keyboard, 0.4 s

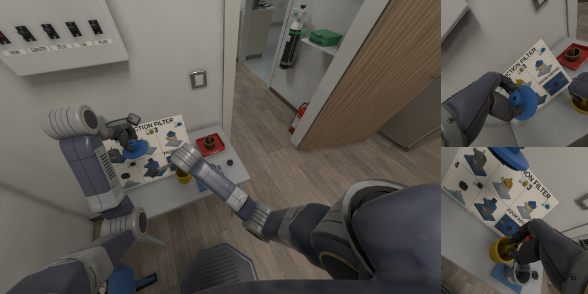R -164 564 340, 0 100 0, -48 0 88, 7, tips 15 35 124, 24 55 125, 6 58 125, -10 40 59, -21 40 53. L -315 419 348, 0 100 0, 25 0 -97, 26, tips 15 -25 124, 24 -66 126, 6 -66 126, -10 -43 56, -22 -42 51. Base. Camera 750, 0 78 63, 100 0 0

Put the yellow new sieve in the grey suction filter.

R> d64 r45 w27 q4 x7 thumb -1 -1 0 ring 0 2 -2 little 0 1 -2 L> x15
